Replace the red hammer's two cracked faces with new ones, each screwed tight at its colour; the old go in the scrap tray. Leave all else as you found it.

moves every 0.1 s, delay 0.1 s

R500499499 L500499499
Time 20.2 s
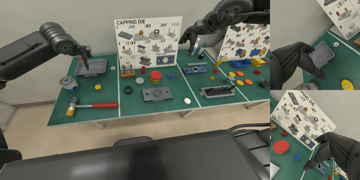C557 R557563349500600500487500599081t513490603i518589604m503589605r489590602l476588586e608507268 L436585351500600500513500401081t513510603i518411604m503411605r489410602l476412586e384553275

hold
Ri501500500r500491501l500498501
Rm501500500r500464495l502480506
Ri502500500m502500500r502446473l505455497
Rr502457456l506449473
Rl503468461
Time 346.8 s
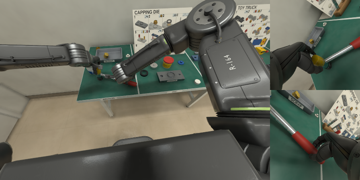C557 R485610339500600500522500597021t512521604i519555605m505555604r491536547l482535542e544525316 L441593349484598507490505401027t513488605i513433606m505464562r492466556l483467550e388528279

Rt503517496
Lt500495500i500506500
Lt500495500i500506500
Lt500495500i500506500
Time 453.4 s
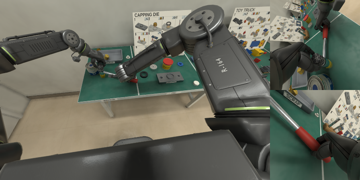C557 R492618347500600500523500597000t512532603i520546604m505544604r491536546l482535542e548530318 L447597359487599506411490455017t512481604i513439605m506464555r492466549l482466544e397537284

L502500496508443495500r500499499e499483494
L502499496508444496500m500499499r500499499
L503499498508449496500
L502498499508456497500
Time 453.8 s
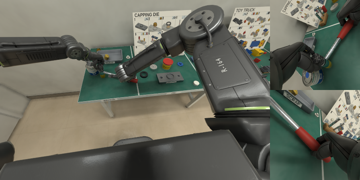C556 R492619347500600500523500597000t512532603i520546604m505545604r491536546l482535542e548530318 L447597358487599504453498412017t512480604i513440605m506463553r492465548l482465543e395529281

L502499500506470497500
hold
hold
L502499499500497500500
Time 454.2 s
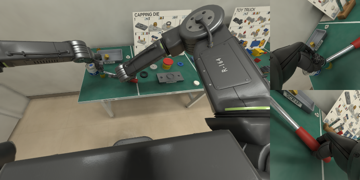C557 R492618347500600500523500597000t512532603i520546604m505544604r491536547l482535542e548530318 L447597358489599506490505401017t511481604i513440606m506462553r492465547l482465543e397529282

hold
Lt505487497r500499499
hold
Lt504490498i501511498
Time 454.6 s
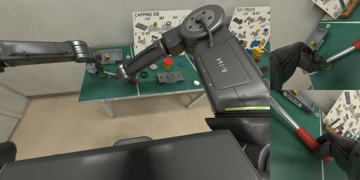C557 R492618347500600500523500597000t512532603i520546604m505544604r491536547l482535542e548530318 L447597358489599506492505400017t511481604i513440606m506462553r492464547l482465543e397529283

Lt500497499i500504499r500501500
Lt499500500i500499500
Lt499501500i500499500
Lt500502500i500498500
Lt500502500i500498500
Lt501505500i501495500m500500501r500500501l500500501
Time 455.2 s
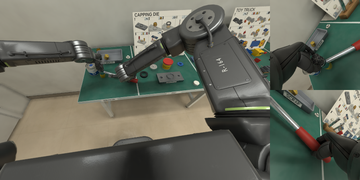C557 R492618347500600500523500597000t512532603i520546604m505544604r491536547l482535542e548530318 L447597358489599506492505400021t510483604i513437606m506462553r492465547l482465543e397529283

Li500496500m500501504l501502502
Lt502503500m500502506r500501505l500502504
Lm500501506r500501504l500501503
L500499499500501500500t501501500m500500505
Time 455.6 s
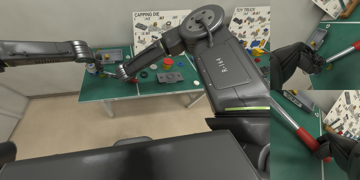C557 R492618347500600500523500597000t512532603i520546604m505544604r491536547l482535542e548530318 L447597358489599506492505400026t512487604i513433606m506464558r492466550l482467546e397529283

L500499499499508501500r500500502l500500501
L500499499498516501500l500500501
L500499499497526502500m500500501r500500502l500500501
L500499500496535502500r500500503l500500503
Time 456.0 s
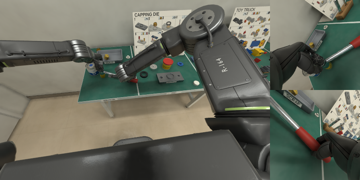C557 R492618347500600500523500597000t512532603i520546604m505544604r491536547l482535542e548530318 L447597358488599506482503402027t512488604i513433606m506463561r492466553l482467547e397529282

L500499500495545503500
L501499501494552503500
L501498502494558503500
L501498502494562502500
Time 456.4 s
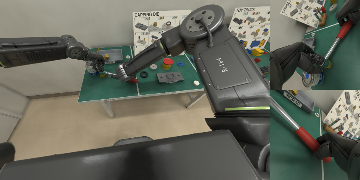C556 R492618347500600500523500597000t512532603i520546604m505544604r491536547l482535542e548530318 L447597358487599504439495421027t512488604i513433606m506463562r492466555l482467550e395531281

L502498501493565502500
L503498500493565501500e526527528
L504498499493560501500
Rt502510496m500497498 L504498499494552500500
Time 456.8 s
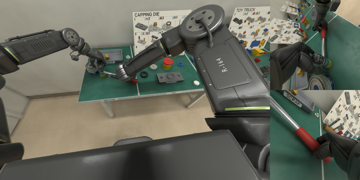C557 R492618347500600500523500597000t512532603i520546604m505544604r491536547l482535542e548530318 L447597358486599505403488477027t512488604i513433606m506463562r492466556l482467550e398540286

L504499499496536500500
hold
L501499498499509501500
Lt500498500i500503499
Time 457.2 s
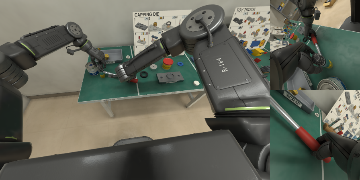C557 R492618347500600500522500597000t513533602i520546604m505544604r491536546l482535542e548530318 L448597358489599506402488516027t512488604i513433606m506463562r492466556l482467550e406544292

Lt500495500i500505499
Li500505500
Lt500496500i500504500
Lt500496500i500499500
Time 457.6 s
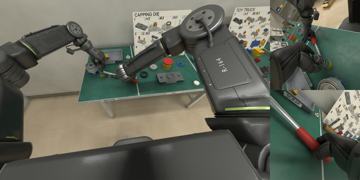C557 R492618347500600500522500597000t513533602i520546604m505544604r491536546l482535542e548530318 L447597358489599506402488517021t512484604i513437605m506463562r492466556l482467550e407544293

hold
Lt500496500
Lt500499500i500502500
L501499499t501494499i501508499m500500499r500500499l501500499
Lt501492499i501510499m500500497r500500497l501500498
L501499499501499500500t501494499i501507499
L500499499502490499500t500493499i500507499m500500497l500500498
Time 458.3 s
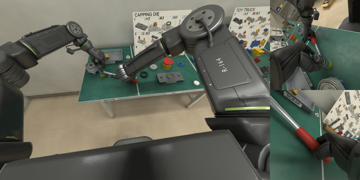C557 R492618347500600500522500597000t513533602i520546604m505544604r491536546l482535542e548530318 L447597358488599506402488517017t513481604i513438605m506463561r492466554l482467549e407544293

L500499498503478499500m500500497r500500498l500500498e484495488
L499499498504464498500t501492498i501507499r500500498
L499499498505453497500i501508499m500500497r500500498l500500498
L499499498507447497500t502490498i501510498r500500498e473481474
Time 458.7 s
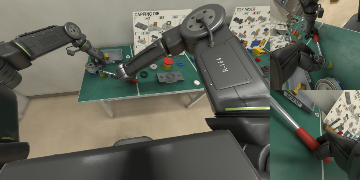C557 R492618347500600500522500597000t513533602i520546604m505544604r491536546l482535542e548530318 L447596358488599506401488499017t512480604i513438605m506463557r492466552l482467547e403542290

L500499497507444496500t502490498i501512498m500500498r500500498l500499498
L501499497508443496500t502488497i501513497m500500498r500500498
L501499497508443495500r499499498l500499498
L502499497508444495500m500499498e500477494
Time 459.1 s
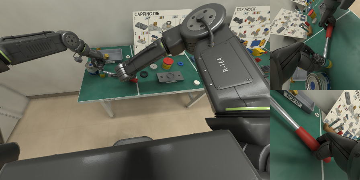C556 R492617347500600500522500597000t513533602i520546604m505544604r491536546l482535542e548530318 L447596359486599505419492442016t512480604i513438605m506463554r492466549l482466545e395534282

L502499497508444495500l500499499
L502499498508448495500
L502498499508455496500r500499499
L502498500506468497500
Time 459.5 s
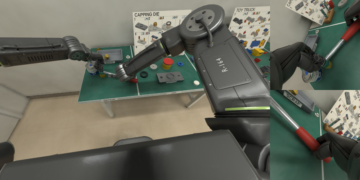C556 R492618347500600500523500597000t513533602i520546604m505544604r491536546l482535542e548530318 L447597358488599505465500406017t512480604i512439605m506462553r491465548l482465543e396529281

hold
hold
R500498499
hold
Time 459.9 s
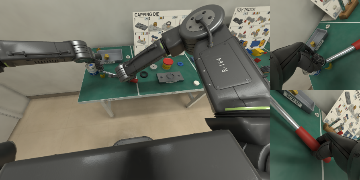C557 R492618347500600500522500597000t513533602i520546604m505544604r491536546l482535542e548530318 L447597358489599506492505400017t512480604i512439605m506462552r491464547l482465543e397529283

hold
Lt503490498i501510498
Lt501496499i500504499
Lt500501500i500499500
Lt500501500i500499500
Lt500502500i500498500
Lt500502500i500498500
Lt500504500i500496500
Lt500505500i500498500m500500502r500500501l500501501
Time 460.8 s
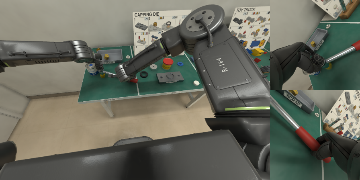C557 R492618347500600500523500597000t513533602i520546604m505544604r491536546l482535542e548530318 L447597358489599506493506400021t511483604i512436605m506462552r491464547l482465543e397529283

Rt500510497m500498499 Lt501504500m500501505r500501504l500500502
Lm500502506r500501503l500502504
L500499499500501501500m500501506r500501505l500501502
L500499499499507501500t501501500m500500505r500501504l501502503
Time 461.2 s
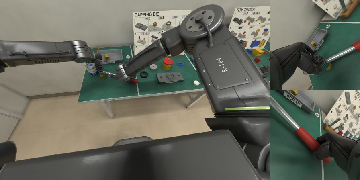C557 R492618347500600500523500597000t513532603i520546604m505544604r491536546l482535542e548530318 L447597358489599506492506400026t512487604i512434605m506464558r492465551l482466546e397530283

L501499499498515501500r500501504
L501499499497525502500r500500502l501501502
L500499499496534502500
L500499499495544502500r500500501l500500501
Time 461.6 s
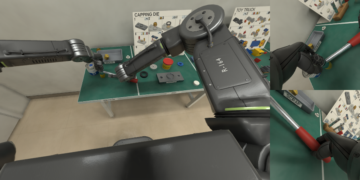C557 R492618347500600500523500597000t513532603i520546604m505544604r491536546l482535542e548530318 L447597358488599506475502403027t512488604i512434605m506463562r492466555l482468548e396530282

L500498500494552503500
L501498502494558503500i500499500
L501498502494562503500l500499501
L502498502493564502500
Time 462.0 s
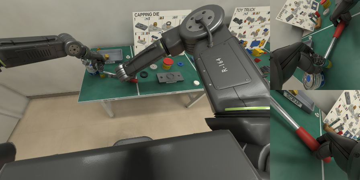C556 R492618347500600500523500597000t513532603i520546604m505544604r491536546l482535542e548530318 L447597358486599505428493430027t512488604i512434605m506463562r492466555l482468549e394532281

L503498500493565501500e526527528
L504498499493561501500
L504498499494554501500
L504497499496538500500
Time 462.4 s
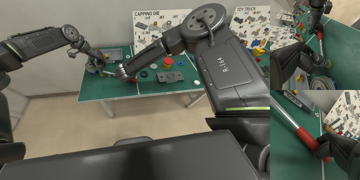C557 R492617347500600500522500597000t513532603i520546604m505544604r491536546l482535542e548530318 L447596358487599506401488491027t512488604i512433605m506463562r492466556l482467550e400540288

hold
hold
L501499498500503501500t500498500i500501500
L500499498500501501500t500495500i500505500
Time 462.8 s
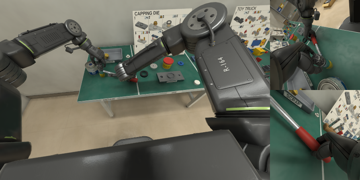C557 R492617347500600500523500597000t513532603i520546604m505544604r491536546l482535542e548529318 L447595358489599506402488517027t512488604i512433605m506463562r492466556l482467550e406542293

hold
Lt500496500i500505500
Lt500497500i500504500
Lt500497500i501500500
Lt500497500
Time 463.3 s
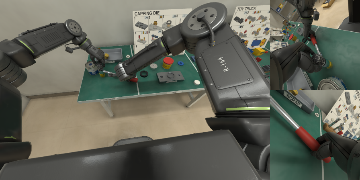C557 R492617347500600500523500597000t513532603i520546604m505544604r491536546l482535542e548529318 L447595358489599506402488517019t513482604i512437605m506463562r492466556l482467550e407542293

Lt500501500i500501500
Lt500497499i500507499r500500499l500500499
Lt500496499m500500497r500500497l500500498
L501500499t500495499
L500500499501491500500l500500498
L500500499502480499500i501506499m500500497r500500498l500500498e486495490
L500499499504465498500t501495499r500500498
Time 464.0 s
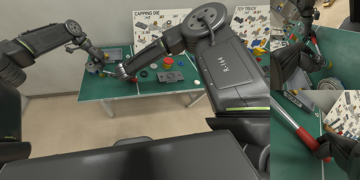C557 R492617347500600500522500597000t513532603i520546604m505544604r491536546l482535542e548529318 L447595358488599506402488513018t512481604i512439605m506463559r492466553l482467548e406542293

L500499498506454497500t502494499i501508499m500500497r500500498l501499498
L500499498507447497500t502492499i501509499m500500497r500500498e472483474
L500499497507444496500t502491499i501511499r500500498l500499498
L500499497508443495500t502490498i502512498r500499498
